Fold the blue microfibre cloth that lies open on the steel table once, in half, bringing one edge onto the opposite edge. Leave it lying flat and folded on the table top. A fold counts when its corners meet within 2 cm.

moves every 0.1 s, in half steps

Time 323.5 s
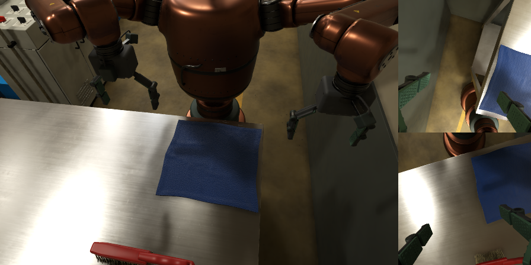C552 R441632376500600500598500482138e384580440 L568638344500600500402500518138e619588416

R500500502500500500491 L500500502500500500491
R508508507500508500500 L491506515500508500500
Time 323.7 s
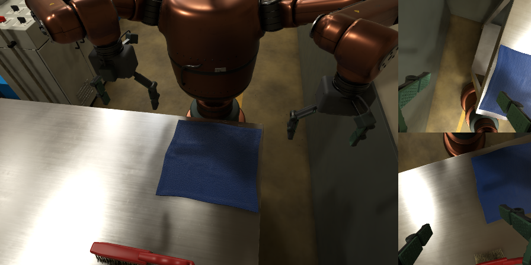C552 R441632376500600500598500482136e384580440 L568638344500600500402500518135e619588416

R523520521500522500476 L478516533500522500476
R540536534500538500500 L459530557500538500500
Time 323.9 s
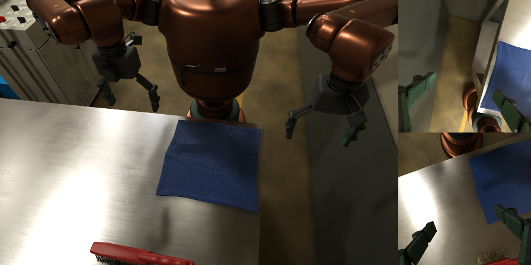C552 R443634378500600500597500475120e384580440 L565640347500600500403500525119e620588416

R555548547500552500472 L449542575500552500473
R561556552500560500500 L439550588500560500500
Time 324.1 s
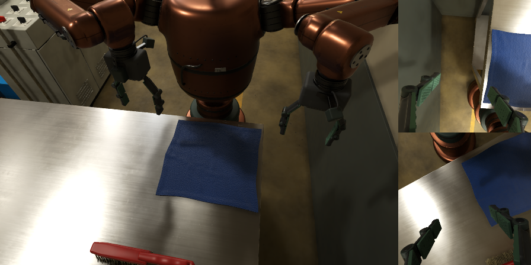C552 R448639382500600500591500459102e384580440 L561644354500600499409501541101e622589418

R565562554500562500473e510496493 L436554592500562500474
R563566554500562498500e515494491 L438558592502562500500
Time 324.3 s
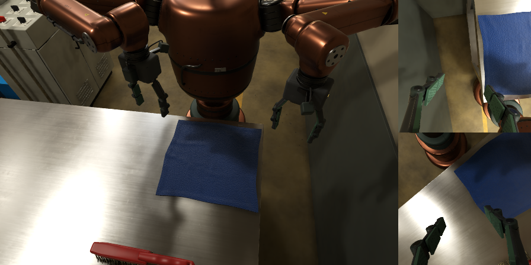C552 R454645387499600500582500442084e384580440 L555649362501600499418501558087e624590419

R563566552500562498474 L439558588502562502472
R559566550500562498500 L443558584502562502500
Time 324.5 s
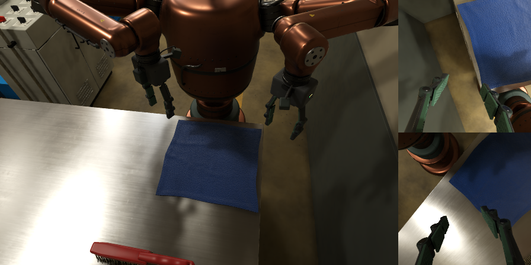C552 R460651391500600500569500428071e386579439 L549654370501600499431501572069e624591419

R555566547500562498471 L445558578502562502471e500508494
R551568543500562498500 L448558573502562502500e493508488
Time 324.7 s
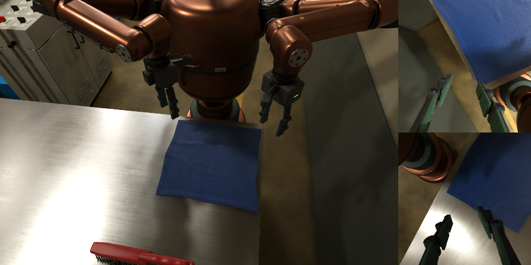C552 R465657395500600499554500416054e388579437 L545659377500600499446501584051e624592419

R547568539500562498471 L452558567502562500473e489510483
R544566535502562500500 L458558563502562500500e489514481
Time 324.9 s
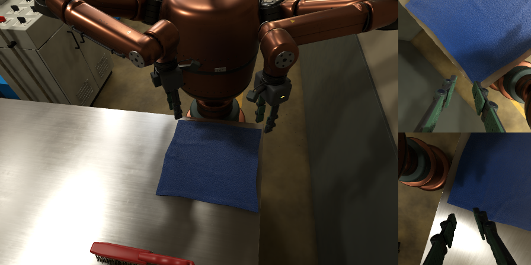C552 R469663399500600499537499407036e390579435 L540664383501600500463501593033e623592417

R540564534502564500488 L463558556500562500490
R534558528500564500500 L467552548500562502500
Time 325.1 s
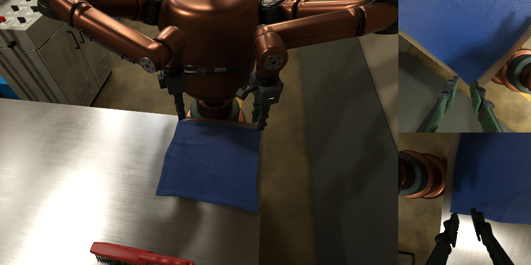C552 R472669402499600500519500402028e394580433 L537670388501600499482501598028e622594415

R528554524500562498500 L472546540500562502500
R521542517498556498500e525498486 L478536529502556502500
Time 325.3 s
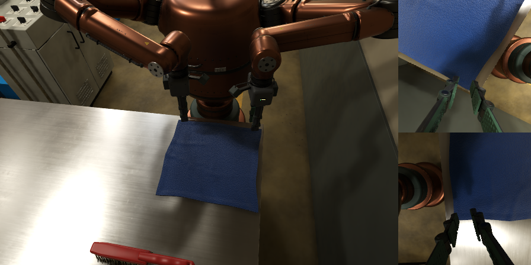C552 R475673404500600500500500400028e396580431 L535674391500600499501501600028e621596413

R515534513500546498500e519496491 L483530523502546500500
R511522509500532500500 L491520513500530500500
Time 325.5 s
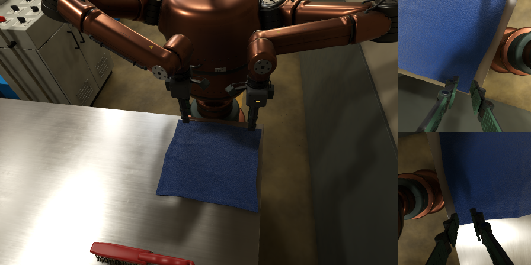C552 R476676405500600500486500401029e398579430 L533676393500600500514500599028e620597412

L497510508
hold
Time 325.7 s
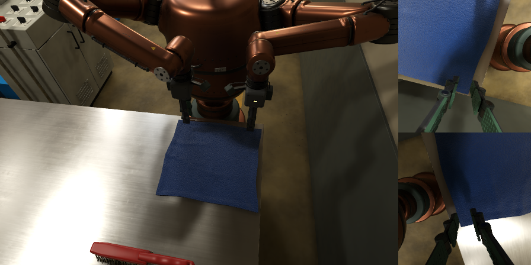C552 R477677405500600500482500402029e399579429 L533677393500600500518500598028e620598411

hold
R500502500 L500502500
R500518502 L500516504
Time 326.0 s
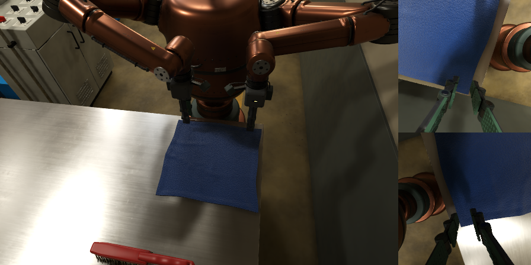C552 R476677405500600500482500402029e399579429 L533677393500600500518500598028e620598411

R502534506 L500534506
R502548506 L500548506
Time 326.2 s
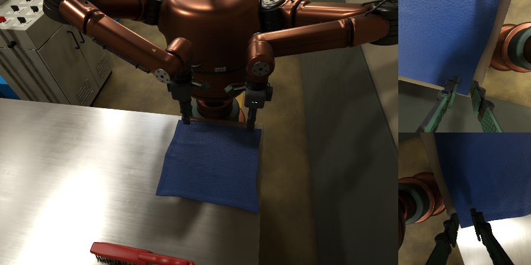C552 R477680405500600500482500402029e399580428 L533680394500600500518500598028e620599411

R502548504 L500550502
R500542502 L500540500
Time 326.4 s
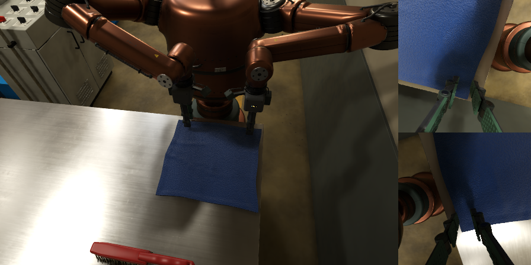C552 R477684406500600500482500402029e400583426 L533684394500600500518500598028e620602410

R498530500 L500530502
L500516502
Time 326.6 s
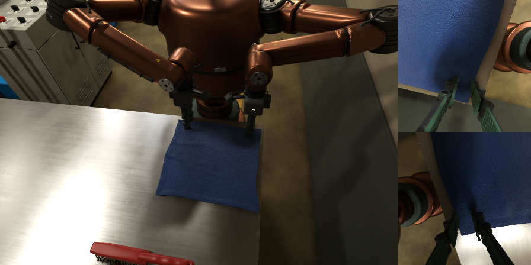C552 R477687406500600500482500402028e401584425 L533687394500600500518500598028e620603409

R500508500
hold
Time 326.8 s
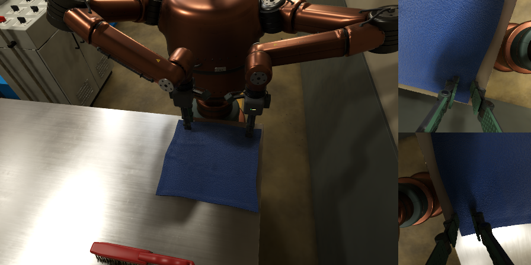C552 R477687406500600500482500402028e401584425 L533687394500600499518501598028e620603409

hold
R498508496 L498510496
R497510490500500500490 L497510490502500500490
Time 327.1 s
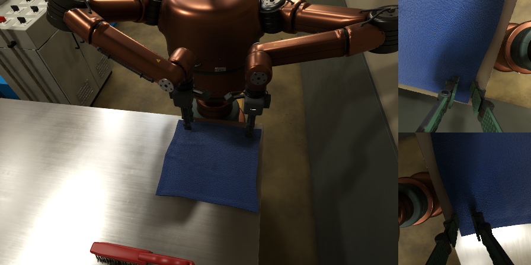C552 R477687406500600500482500402028e401584425 L533687394500600499518501598028e620604409

R497510484500500500490 L497512484502500500490
R495510480500500500490 L497510482502500500490
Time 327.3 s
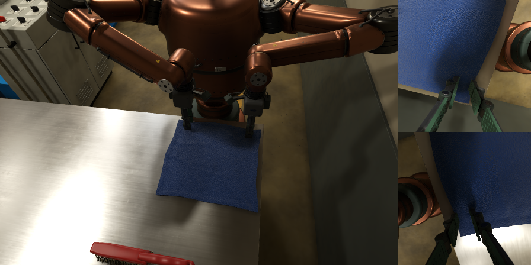C552 R477687405500600500482500402028e401585425 L533687393500600500518500598024e619604409

L497510488502500500490
L500510494500500500491
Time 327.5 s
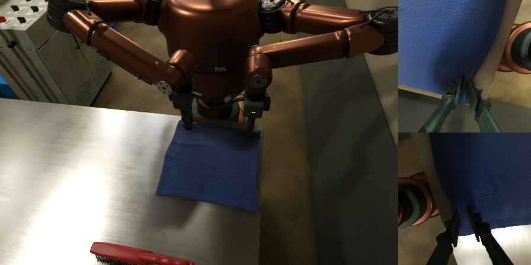C552 R476687403500600500482500402021e400585425 L533687391500600500518500598016e619604408

R498508496500500500490 L500510498500500500491
R498504496500500500491 L500506498500500500495
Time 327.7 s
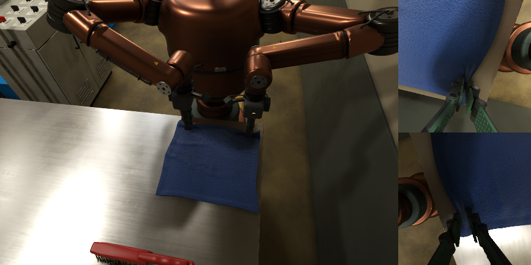C552 R476688403500600500482500402016e400585425 L533688391500600500518500598007e619604408

R498490492500500500491 L500490494e498488502
R497472486500500500495e499482510 L499472488
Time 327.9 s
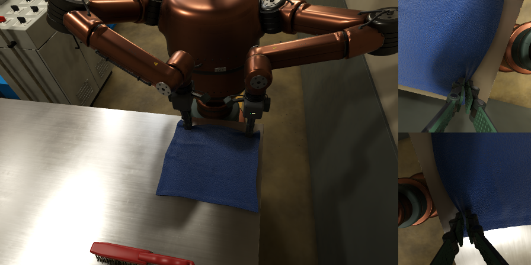C552 R476687403500600500482500402007e400586425 L533687391500600500518500598004e619604408

R494444472 L496446472
R491424454 L491424454
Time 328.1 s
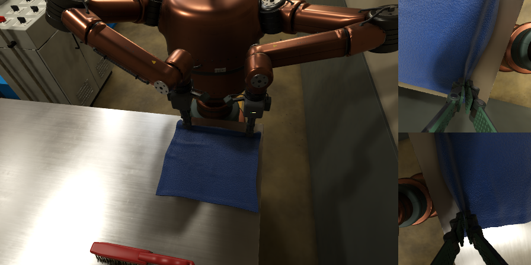C552 R476684401500600500482500402004e400583426 L532684389500600500518500598004e618601409

R488412433 L486412433
R483412413 L483412415
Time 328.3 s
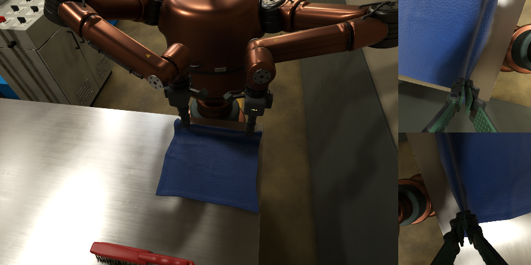C552 R475676396500600500482500402004e399581428 L531676384500600500518500598004e617599408

R482418399 L480418399
R481430395 L481430395e454484473
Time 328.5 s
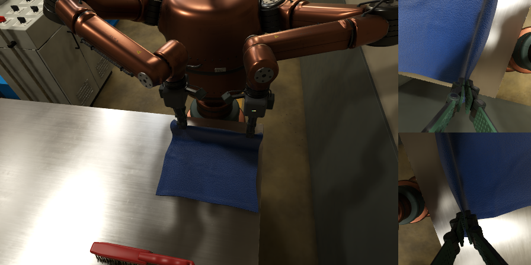C552 R473668387500600501482501402004e399581428 L530668375500600501518499598004e614597407

R482452399e527500484 L482452399e450488471
R482472411 L484472411
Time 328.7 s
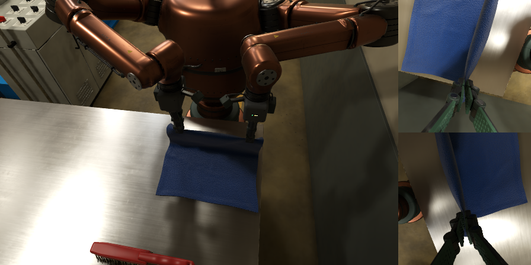C552 R472663377501600501482501402004e401581427 L528663366500600501518499598004e609595404

R488488441 L490488440
hold
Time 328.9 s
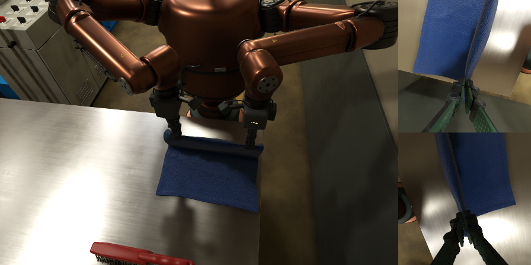C552 R470662371501600501482501402004e404582425 L527662359500600501518499598004e605595402

hold
hold
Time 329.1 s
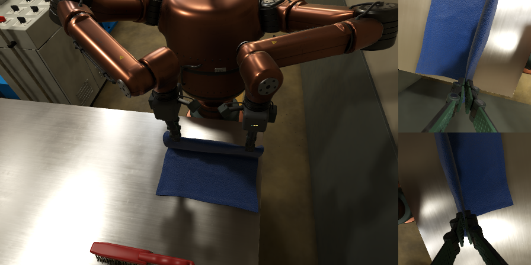C552 R470662370500600501482501402004e404582425 L527662358500600501518499598004e605596401

L500500502498500500500
R498500500498500500500
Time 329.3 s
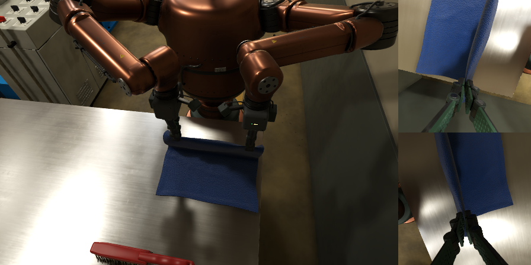C552 R470661370500600500482500402004e404582425 L527661358500600500518500598004e605596401

hold
hold
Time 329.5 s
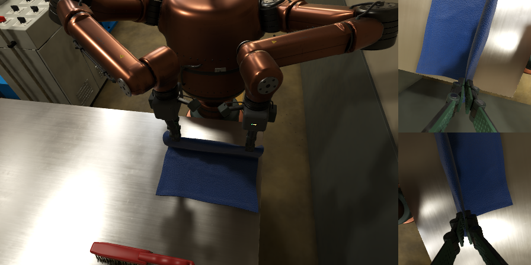C552 R470662370500600500482500402004e404582425 L527662358500600500518500598004e605596401

hold
hold
hold
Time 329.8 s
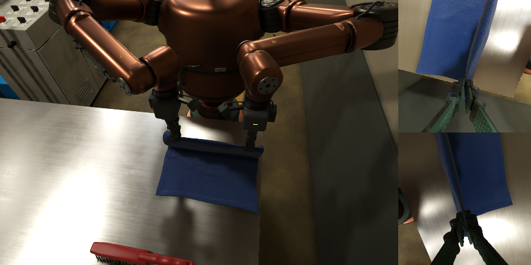C552 R470661370500600500482500402004e404582425 L527662358500600500518500598004e605596402

hold
R497504478 L495504478
R491510454 L491510454
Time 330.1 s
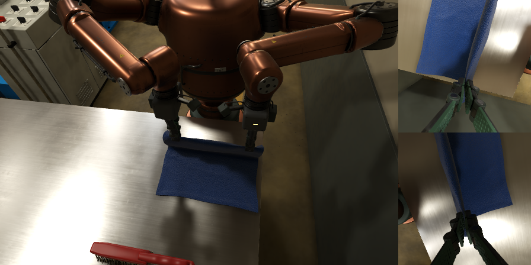C552 R470661369500600500482500402004e404582425 L527662358500600500518500598004e605596401

R488524431 L488524431
R485538423 L487536421
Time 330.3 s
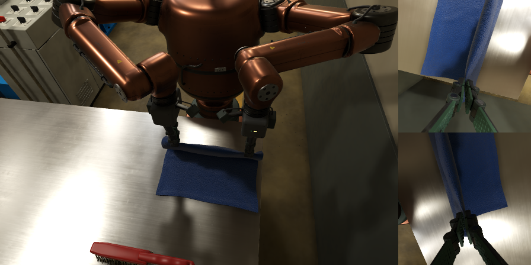C552 R469663363500600500482500402004e406584423 L526663352500600500518500598004e602597399

R485550421 L485548419
R485558423 L485558421e452534469
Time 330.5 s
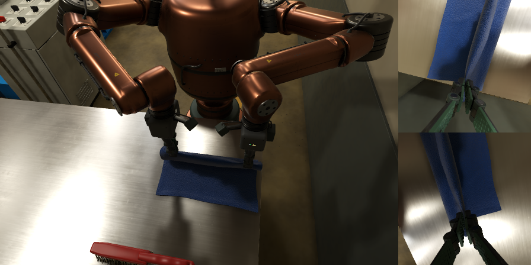C552 R468667356500600500482501402004e408589419 L524667345500600501518499598004e598601396

R485564425 L485566425e454534473
R488566431 L488568429
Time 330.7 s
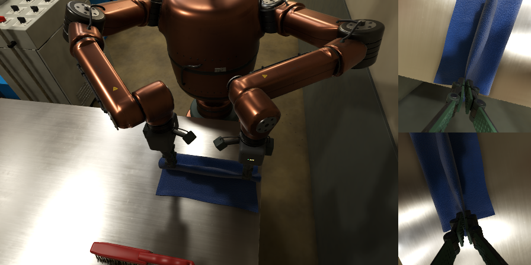C552 R466673350500600501482501402004e412594416 L523673338500600501518499598004e593604393

R490560442 L490560440
R491550456 L493550454
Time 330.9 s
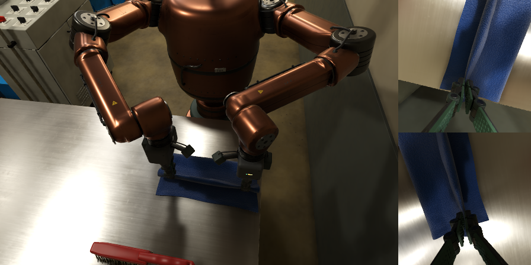C552 R465679344500600501482501402004e415599414 L522679332500600501518499598004e589607391

R494532474 L496530472
hold
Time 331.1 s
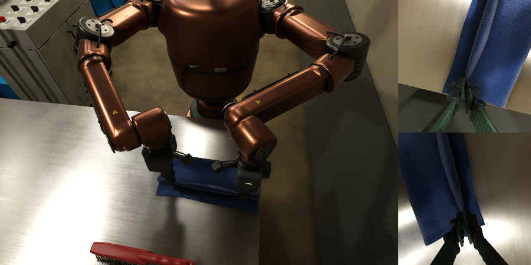C552 R465682341500600500482501402004e416602412 L521683329500600501518499598004e587610390

hold
hold
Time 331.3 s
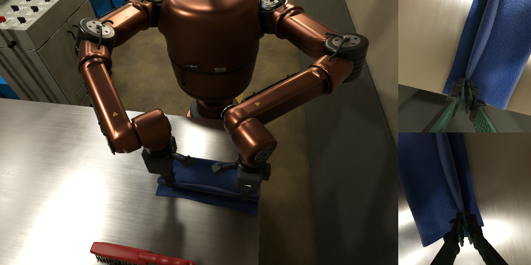C552 R465683341500600500482500402004e416603412 L521683328500600500518500598004e586610390

hold
R500502500500500500540 L500502500500500500540
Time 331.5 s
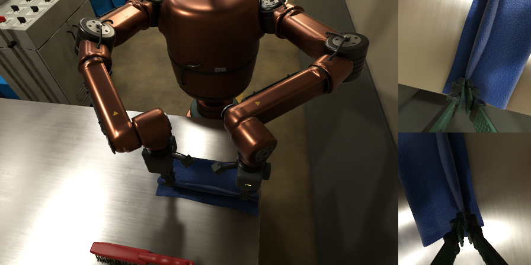C552 R465683341500600500482500402004e416603412 L521683328500600500518500598004e587610390

R498504498 L500504498
R497502486496500502500 L497502486496500500500
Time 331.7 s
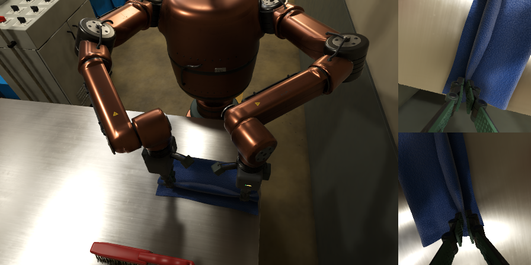C552 R465683341500600500482500402013e416603412 L521683328500600500518500598010e587610390

R494500470492500502500 L494500472490500503500
R493498454486500503500 L491498456486500503500
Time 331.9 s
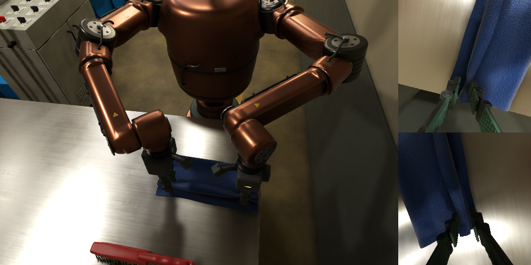C552 R464683338500600498482498402029e417603412 L521683326500600498518502598026e586610389

R491496446484500503500 L491496446484500503500
R488494443482500503500 L488494441482500503500
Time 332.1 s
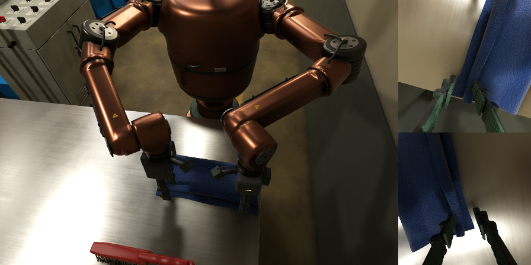C552 R463683334499600494482493402045e419604411 L520683322499600494518507598044e585611389

R488490443482500503500 L488492443482500503500
R491482450484500503500 L491482450484500503500e486494497
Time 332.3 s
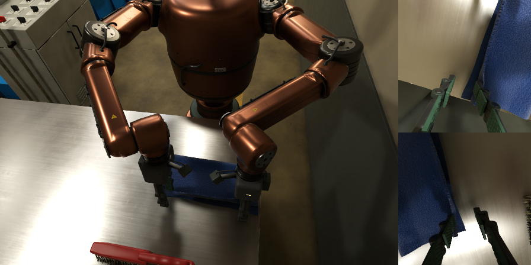C552 R462682329498599488482488402044e420604411 L519682316498599488518512598044e583612388

R494468462488500503512 L494468462488500503511e488486499
R497444482 L497444482e496474504
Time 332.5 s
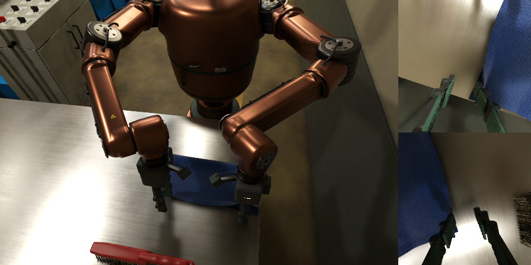C552 R462681325497599485482485403045e422604410 L519681313497599485518515597044e582611388

R498424500496500500522 L498426500496500500523e502466508
R501416518e495468510 L503416518e513456511
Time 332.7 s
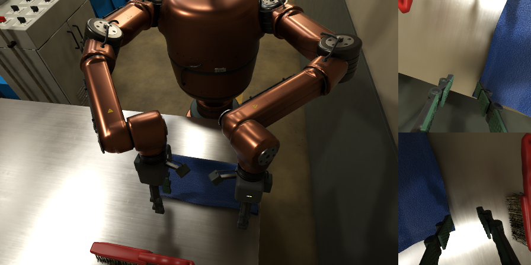C552 R461674324497599483482483403061e422601411 L518675312497599483518517597055e582608389

R502418530498500500518e485442519 L506418532500500500524
R503430542 L509426542500500500500
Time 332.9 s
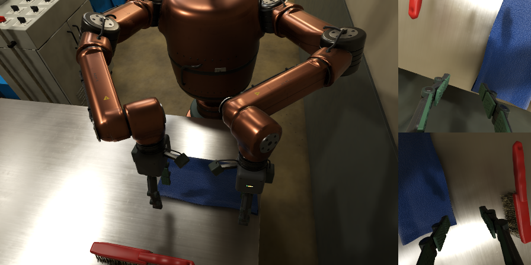C552 R462667326497599483482483403072e420598413 L519667314497598483518518597072e583604390

R505434550500500500513 L509434548500500500512
R505450552 L511450549
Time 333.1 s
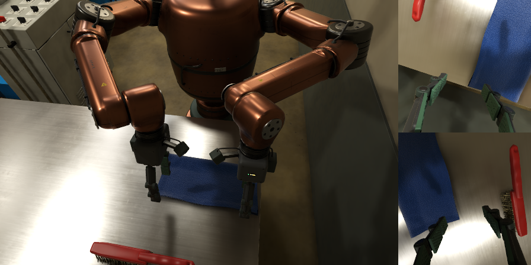C552 R462661330497598482482482403084e418591416 L520661318497598483518518597083e586600392

R503464542 L509464542
R499482524 L506482526
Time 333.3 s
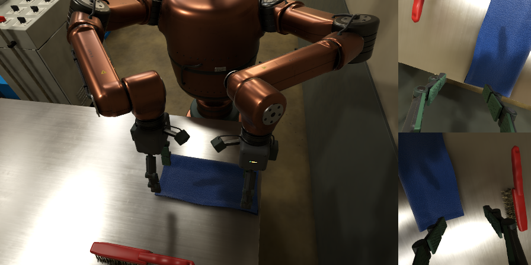C552 R462657334497598482482482403085e415588418 L520657322497598482518518597084e590598393

R501492512
hold
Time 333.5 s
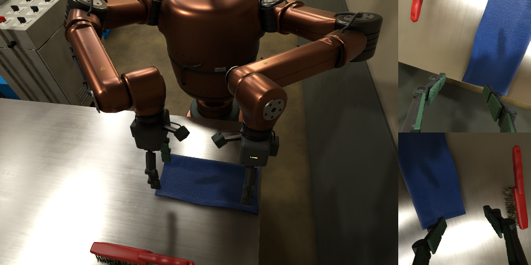C552 R462656336497598483482482403085e414587418 L521656324497598482518518597084e591598394

hold
hold
